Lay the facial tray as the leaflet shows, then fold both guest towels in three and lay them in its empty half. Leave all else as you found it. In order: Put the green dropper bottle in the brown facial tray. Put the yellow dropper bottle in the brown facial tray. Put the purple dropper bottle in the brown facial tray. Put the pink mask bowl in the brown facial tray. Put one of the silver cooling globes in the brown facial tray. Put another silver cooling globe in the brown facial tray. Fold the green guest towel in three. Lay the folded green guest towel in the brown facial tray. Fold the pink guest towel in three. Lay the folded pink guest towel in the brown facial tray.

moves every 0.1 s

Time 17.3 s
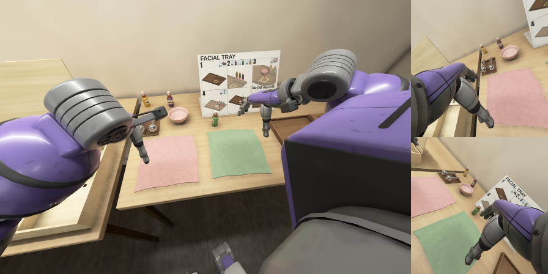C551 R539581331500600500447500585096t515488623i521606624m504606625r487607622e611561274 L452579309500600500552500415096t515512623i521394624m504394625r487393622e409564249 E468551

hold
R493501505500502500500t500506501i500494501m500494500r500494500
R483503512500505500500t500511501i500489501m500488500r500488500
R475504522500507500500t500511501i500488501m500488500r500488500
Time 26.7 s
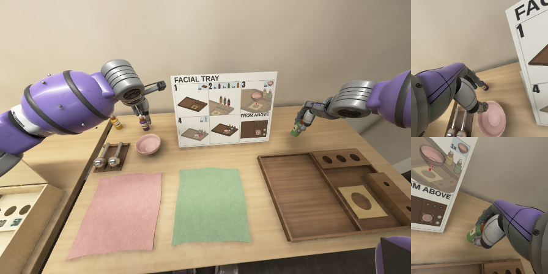C551 R593598344500600499531501595024t515527624i521566625m504567626r488561622e612510262 L440591351500600499552500414045t515482624i521423625m504421625r488421622e397552281 E503551

L447509523501486500500t500504500i500498500m500500501
L447510523500486500500
L447510524500486500500
L447510524501486501500t500501500
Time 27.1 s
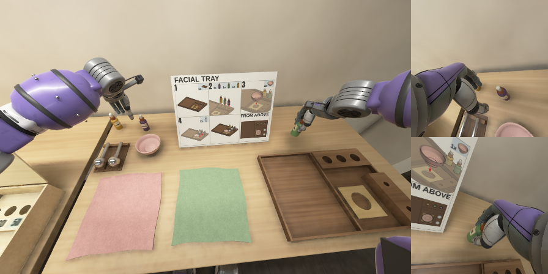C551 R593598344500600499531501595024t515527624i521566625m504567626r488561622e612510262 L416595362501600499569499427048t515485624i521422625m504421626r488421622e394551278 E503551

L447510523501486501500
L448510523501486501500
L452509523501487500500
L464507518501490500500
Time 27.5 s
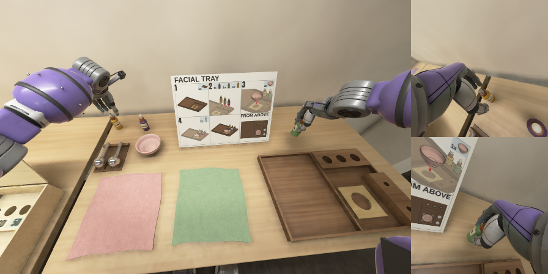C551 R593598344500600499531501595024t515527624i521566625m504567626r488561622e612510262 L395599371501600499582499443048t515485624i521422625m504421626r488421622e398552282 E503551

L475504512501493501500
L487502507500496501500
hold
hold
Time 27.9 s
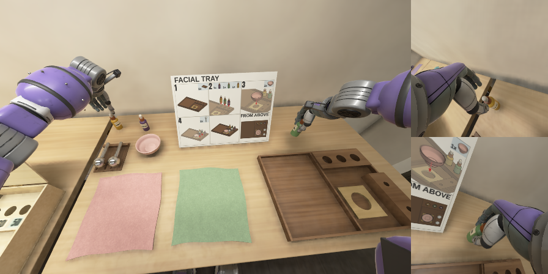C551 R593598344500600499531501595024t515527624i521566625m504567626r488561622e612510262 L389600374501600499585499447048t515485624i521422625m504421626r488421622e401551285 E503551

hold
L501510499501500501500
L501521499
L500527500
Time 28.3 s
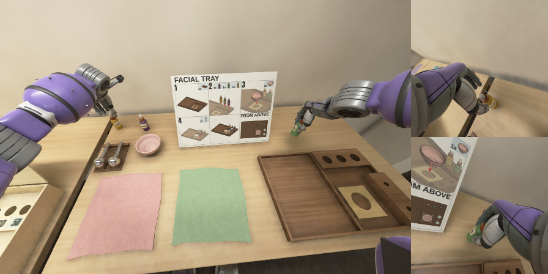C551 R593598344500600499531501595024t515527624i521566625m504567626r488561622e612510262 L390606374500600500585500447048t515485624i521422625m504421626r488421622e402553285 E503551

L500529500
L501527500
L501522500t500497500i500503500m500504499r500503500
L500514500t500492500i500508500m500509499r500508500e502502501
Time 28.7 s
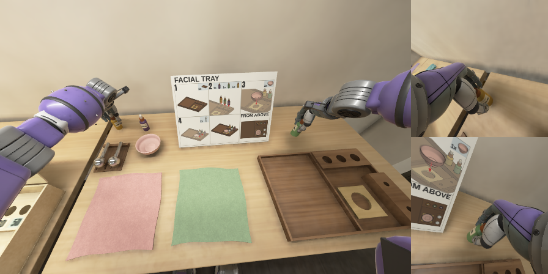C551 R593598344500600499531501595024t515527624i521566625m504567626r488561622e612510262 L390616374500600500585500447047t515484624i521422625m504422626r488422622e405558285 E503551

L500507500t500488500i500511500m500512500r500512500
L500502500t500489500i500511500m500512500r500512500
Lt500490500i500510500m500505500r500505500
Lt500503500i500505500m500500499r500505500
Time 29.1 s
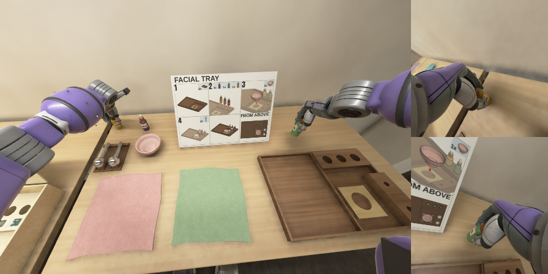C551 R593598344500600499531501595024t515527624i521566625m504567626r488561622e612510262 L390618374500600500585500447026t515475625i521435626m504433626r488435622e405557285 E503551

L500501500t500497499i500501500m500503499r500505500
Lt501490497i500503498m500505498
Lt501485496i500504498m500505499
R498499500500499500500 L500498500t501487497
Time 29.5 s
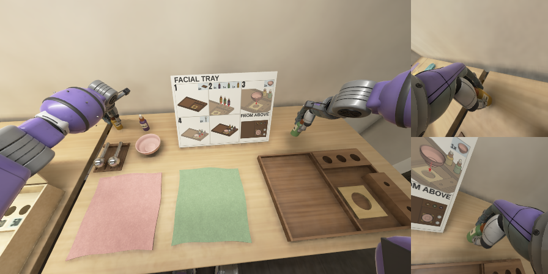C551 R593598344500600499531501595024t515527624i521566625m504567626r488561622e612510262 L390618373500600500585500447025t516474624i521435625m504433625r488439622e405557285 E503551

R487497502500496500500t501514496i499490497m501492497 L500489500i499505499m500505499
R474495504500491500500 L501478500m501506498
R458492506500485500500 L507468498500502500500
R445489508501481499500 L517463494500506500500t500488497i500507498m501507498
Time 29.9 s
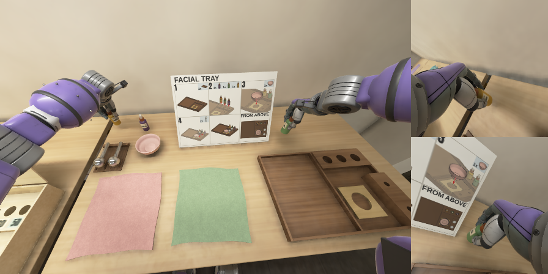C551 R579595346500600500515500599025t515526624i521565625m504566625r488561622e609508266 L392607373499600501584501445025t516473624i521435625m504433626r488439622e402555284 E503551

R439488509501480499500 L532468490500510500500t500486497
R438489508500479500500e479494522 L545476487500513499500t500484496i500508498m500508498
R439488508500478500500e482501520 L552481485500515499500
R440488508500479500500e485509519 L553482484499516500500i499508498m500508497e495495496
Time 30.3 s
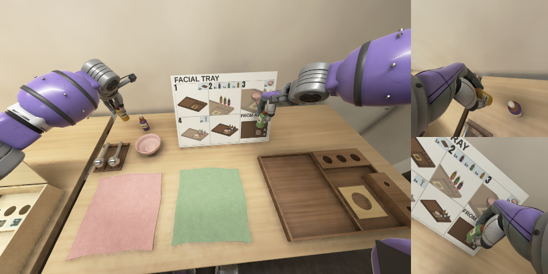C551 R555591349502600500487500599025t515526624i521565625m504566625r488561622e600505275 L409598368500600502573501432024t515473624i521435625m504433626r488440622e397553280 E503551

R439488508501479500500e484513520 L553483484499516500500e498495500
R443489507501480500500e482512520 L550484484499515499500e501497502
R454491506500484500500e483510517 L551484483499516499500
R468493505500489501500e488509512 L551482484499516500500
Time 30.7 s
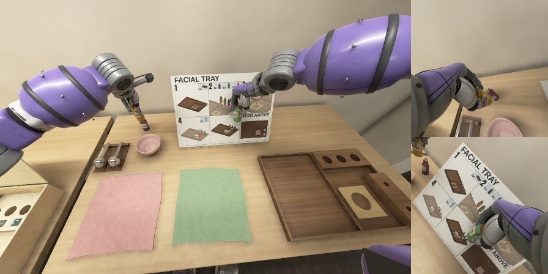C551 R530586353502600501457500590025t515526624i521565625m504566625r488561622e593510284 L434590360500600501553501415024t515473624i521435625m504433626r488440622e397552281 E503551

R484497502e495507506 L553483484499516500500
L554483485500515499500
R501500500501500500500 L550484485500515499500
L547485485499514500500
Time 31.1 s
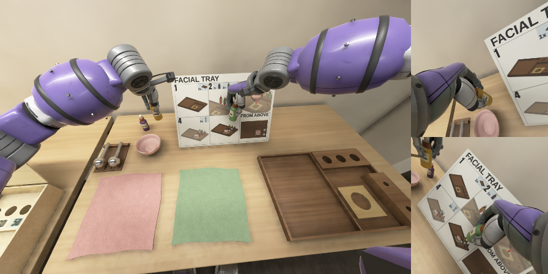C551 R527586353502600502455499589025t515526624i521565625m504566625r488561622e591512285 L453583354500600501534501406024t515473624i521435625m504433626r488440622e402552286 E503551

L537488489499511500500
L525491493500508500500
L513495496500504499500
hold
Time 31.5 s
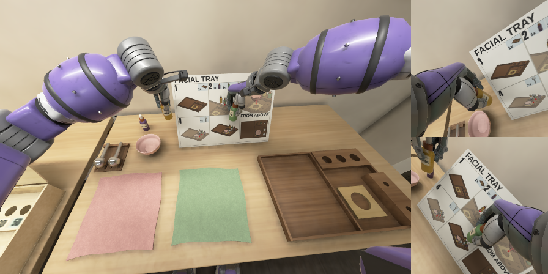C551 R527586354502600502455499589025t515526624i521565625m504566625r488561622e591512285 L465579350500600501523501403024t515473624i521435625m504433626r488440622e407551289 E503551

hold
hold
hold
B499497494
B499492484
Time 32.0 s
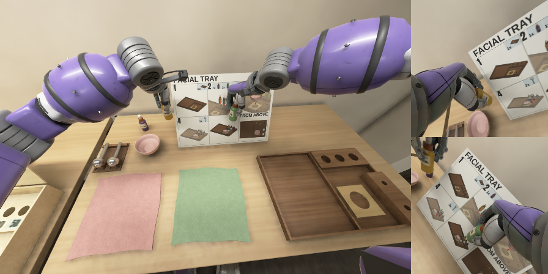C551 R527586353502600502455499589025t515526624i521565625m504566625r488561622e592512285 L465579350501600501523500403024t515473624i521435625m504433626r488440622e407552289 E503551

R501500499 B498486472
B498480461
B497475451
B496471443
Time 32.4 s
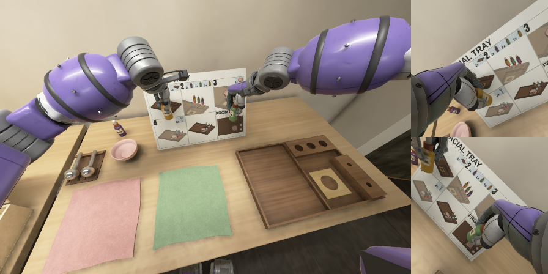C551 R527586353502600502455499589025t515526624i521565625m504566625r488561622e588512287 L465580350501600500523500403024t515473624i521435625m504433626r488440622e404552287 E503551

B495469438
Rt502515496 B494467434
B494464430
B494464430
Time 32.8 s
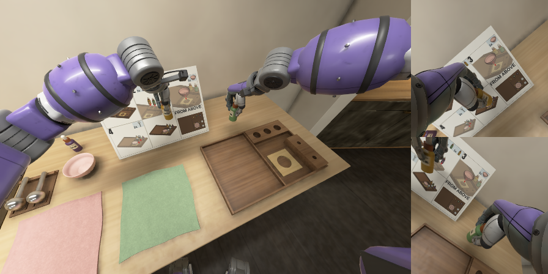C551 R527586353502600502455499589025t516526624i521565625m504566625r488561622e587512288 L465579350501600500523500403024t515473624i521435625m504433626r488440622e403552287 E503551

B495466432
B495469437
B496472444
B496475450
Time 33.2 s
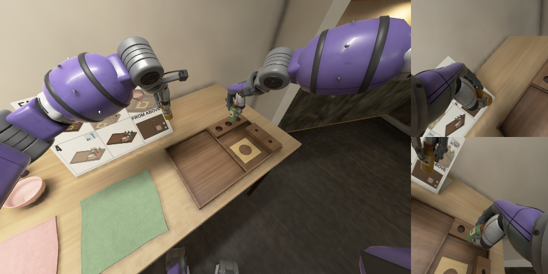C551 R527586353501600502455499589025t516526624i521565625m504566625r488561622e589512287 L465579350500600501523500403024t515473624i521435625m504433626r488440622e404552288 E503551

B497480460
B498485471
B499490481
hold
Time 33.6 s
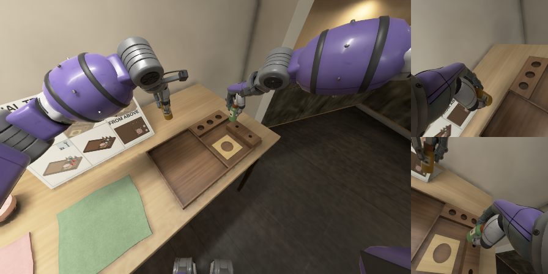C551 R527586353501600502455499589025t516526624i521565625m504566625r488561622e591512286 L465579350500600501523501403024t515473624i521435625m504433626r488440622e406552289 E503551

hold
hold
R500499500 B500500499
R506498500
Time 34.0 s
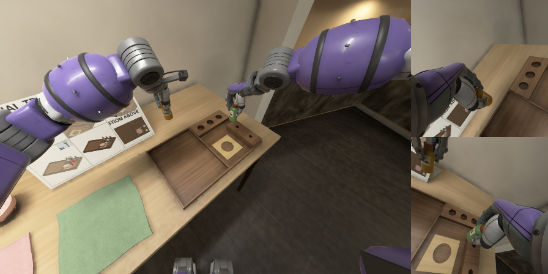C551 R527586353502600502455499589025t516526624i521565625m504566625r488561622e591512285 L465579350501600501523500403024t515473624i521435625m504433626r488440622e407552289 E503551

R514497501500502500500
R521494501500503500500
R529491501500504500500
R539489500500505500500
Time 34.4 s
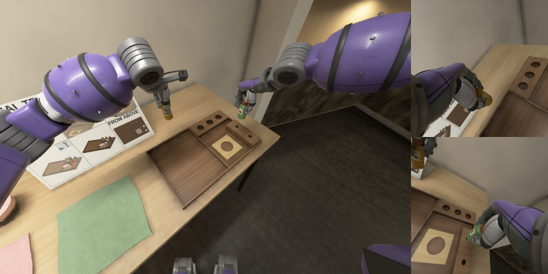C551 R538583354502600502459499591025t516526624i521565625m504566625r488561622e596511281 L465579350501600501523500403024t515473624i521435625m504433626r488440622e407552289 E503551

R548487498500506500500t500515496
R555484496500507500500e525492471
R559483491499508500500e527493465
R563482486499509500500e528498461 Lt499485496m501509497
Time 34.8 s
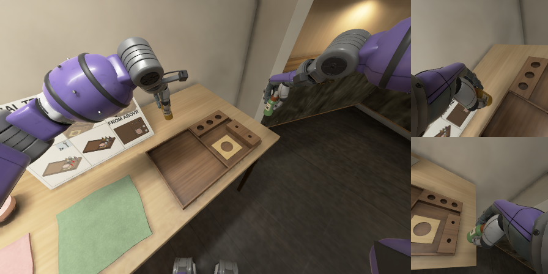C551 R563576351501600501470499595025t515526624i521565625m504566625r488561622e607508268 L465580350501600501523500403024t515473624i521436625m504433626r488440622e407551289 E503551

R565484480499510500500e528501456
R565485474500510500500e526503452
R563489467500510500500e525511448
R554495463499509499500e521519450
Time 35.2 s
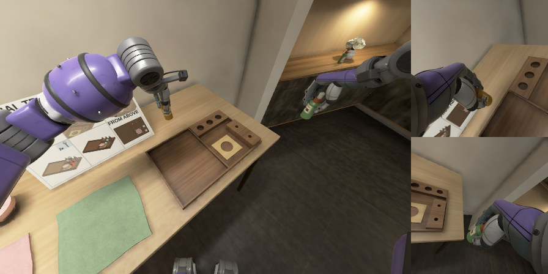C551 R590571338501600502485499599024t515526624i521565625m504566625r488561622e619511247 L465579350501600501523500403024t514473624i521436625m504433626r488440622e407551289 E503551

R546501460499508499500e518528449
R534506461499507500500e513537455
R522511465499505500500e508545462
R511513470e501549470
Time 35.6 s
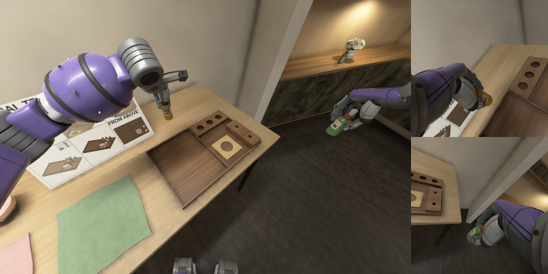C551 R603574322501600501493499600024t515526624i521565625m504566625r488561622e625527227 L465580350501600501523500403024t514473624i521436625m504433626r488440622e407551289 E503551

R503514474e497554479
R495514479499498499500e493552486
R485518481499496500500e488552492 Lt501484496
R464522481499491500500e487544495
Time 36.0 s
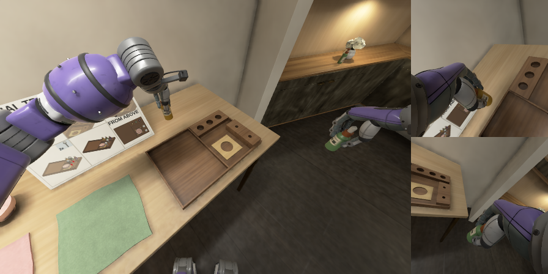C551 R598581313500600501489499599024t515526624i521565625m504566625r488561622e622551220 L465580350501600501523501403024t514473624i521436625m504433626r488440622e407552289 E503551

R446520485499486500500e490530503
R447512492499485500500e493520512
R458504498500488500500e492518517
R468500500500490500500e491517518
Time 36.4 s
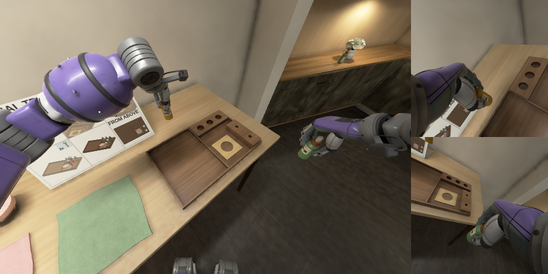C551 R577586310501600500469500595024t516526624i521565625m504566625r488561622e618562224 L465579350501600501523501403024t514473624i521436625m504433626r488440622e407552289 E503551

R472498500500491501500e491516518
R474497500500492501500e492514518
R478497500500493500500e492512517
R483496501499495500500e493509514
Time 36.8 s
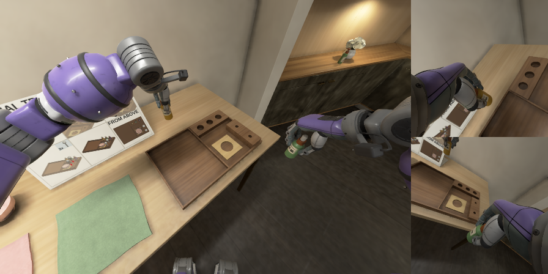C551 R568585310501600500459500591024t516526624i521565625m504566625r488561622e614568231 L465579350501600501523500403024t514473624i521436625m504433626r488440622e407551289 E503551

R486497501499496501500e494506511
R490498500500497501500e496505507
R495499500500498500500
Lt502484496
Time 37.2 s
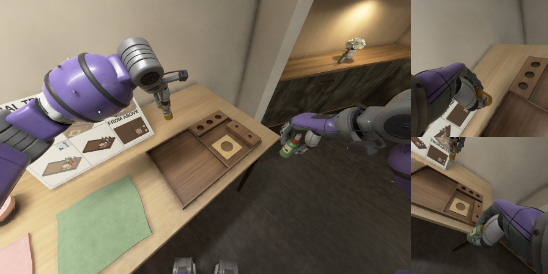C551 R563584310501600500455501589024t516526624i521565625m504566625r488561622e612570235 L465579350501600501523500403024t514473624i521436625m504433626r488440622e407552289 E503551

hold
hold
R491503509 L495507506
R481506520 L490515512500500501500
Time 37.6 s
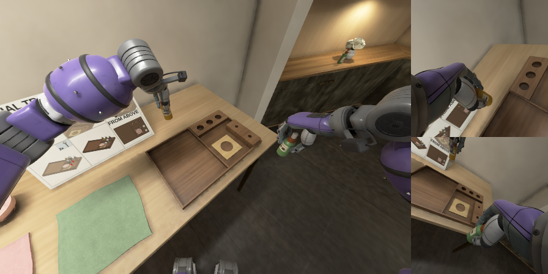C551 R560585313500600500455501589024t516526624i521565625m504566625r488561622e611571238 L463581352500600501523501403024t515473624i521436625m504433626r488440622e406552289 E503551

R471509532501500500500 L483525520500500502500
R464512540 L479531526501500502500
R459514545 L476535528501500502500
R457515546 L476533528501500502500
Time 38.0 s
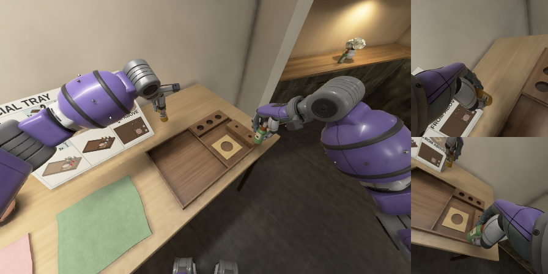C551 R545590330501600500455501589024t516526624i521564625m504566625r488561622e599577256 L455595363497600501523501403024t515473624i521436625m504433626r488440622e406556287 E503551

R458515545 L481526522
R458514545 L488518515501500501500
R459512545502500500500 L495509507
R459513545
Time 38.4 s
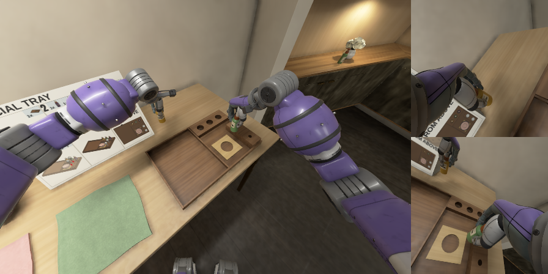C551 R527596350501600500455500589024t516526624i521564625m504566625r488561622e581579273 L450602368496600501523502403024t515473624i521436625m504433626r488440622e407558287 E503551

R459513545
R459513545
R459514544t499515497m500493498
R462517540502500500500
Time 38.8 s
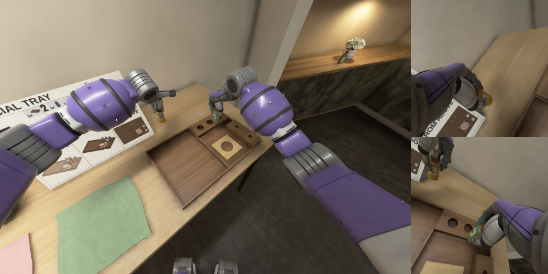C551 R509603370501600500454500589024t515526624i521564625m504566625r488561622e562574286 L450602368496600502523502403024t515473624i521436625m504433626r488440622e407558287 E503551

R475521527
R490522512
R498515504
L500499500
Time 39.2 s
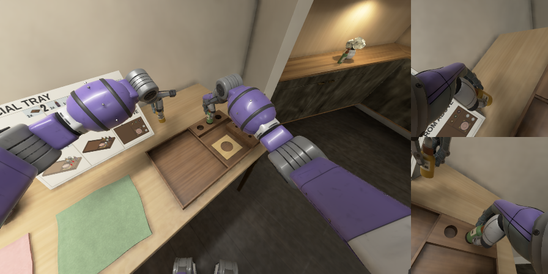C551 R504610375501600501454499589024t514526625i521564625m504567626r488561622e552571289 L450601368496600502523502403024t515473624i521436625m504433626r488440622e407558287 E503551

hold
hold
R500501500
R500502499t501516496i500492498
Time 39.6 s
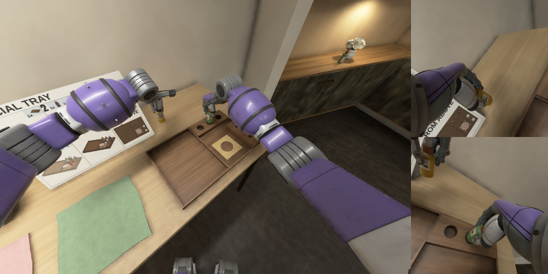C551 R504610375501600502455499589024t514526625i521564625m504567626r488561622e552572289 L450601368496600502523502403024t515473624i521436625m504433626r488440622e407558287 E503551

R500504499
R500506500
R500510500
R500512500
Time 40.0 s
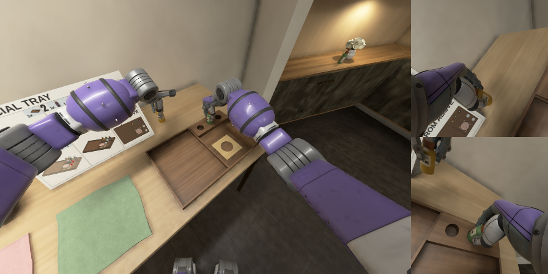C551 R504614375501600502455499589024t514526625i521564625m504567626r488561622e552572288 L450601368496600502523502403024t515473624i521436625m504433626r488440622e407558287 E503551

R501511500
R501508500
R500504500
hold
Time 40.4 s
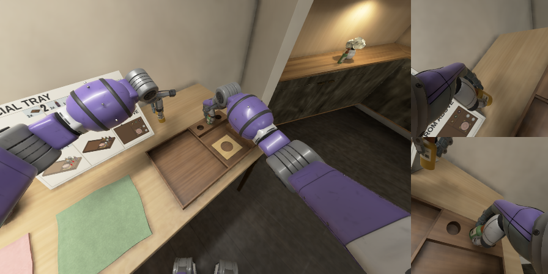C551 R505616375501600502455499589024t514526625i521564625m504567626r488561622e551573288 L450601368496600502523502403024t515473624i521436625m504433626r488440622e407558287 E503551

hold
R500500500500499500500t501512497i500494498m500494498
R500500500500498500500t500504499i500498499m500498499
R500500500500500500500t500499500i500501500m500501500r500501500
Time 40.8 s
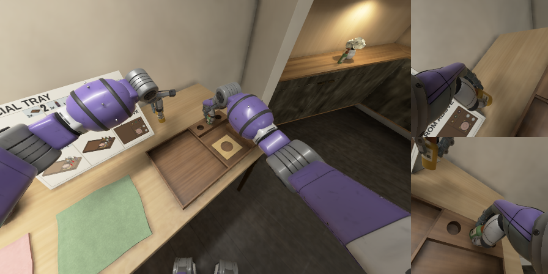C551 R504616375501600502453499588025t515526625i521564625m503567626r488561622e551573288 L450601368496600502523502403024t515473624i521436625m504433626r488440622e407558287 E503551

R500498500500502500500t500499500i500501500r500502500
R500489500t500498500i500502500m500502500r500503500
R500476500t500498500i500503500m500502500r500503500 L502500500
R501463500t500495500i500506500m500505500r500507500 L512500499e506498505
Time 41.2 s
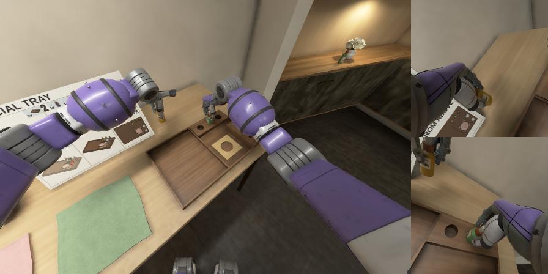C551 R505609375501600502455499589031t514523625i521568625m504570626r488565622e552572288 L451602368496600502523502403024t515473624i521436625m504433626r488440622e407558287 E503551

R507457500t500491500i500511501m500510500r500513500 L525501499
R527469499r500513500 L540501498
R548483498t501496500i500506500 L553502497
R559495497m500501500 L557502497
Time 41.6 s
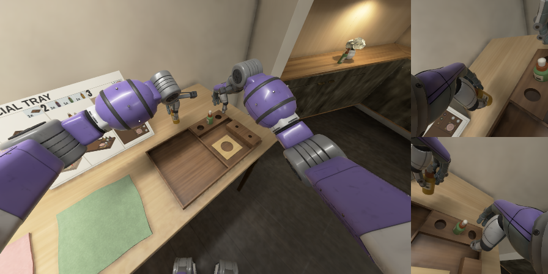C551 R519598374501600502455499589048t515515625i521578626m503579626r487579622e561569289 L470602367496600501523502403024t515473624i521436625m504433626r488440622e417560292 E503551

R560499497 L558502497t500485496m501510496e541503517
R560500497 L558504497e544501515
R556500498 L553506498e543502511
R544501498 L535513498e529506504
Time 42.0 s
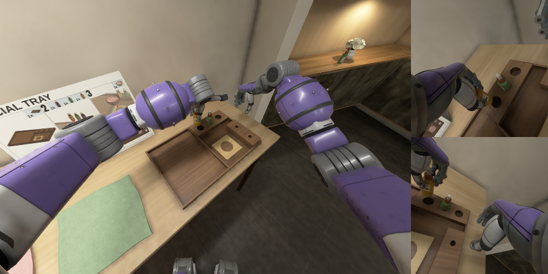C551 R544598373501600502455499589049t515515625i521578625m503579626r487579622e575570284 L493605366496600501523502403024t515473624i521436625m504433626r488440622e436561299 E503551

R529501498 L514519499e513508499
R515499499 L503514500
L500504500
R501501500
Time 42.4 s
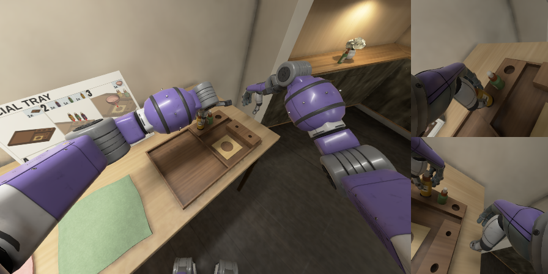C551 R550598372501600502455499589048t515515625i521578625m503579626r487579622e579569282 L495610366496600502523502403024t515473624i521436625m504433626r488440622e440563298 E503551

hold
L500500500
L500501500
L500502500
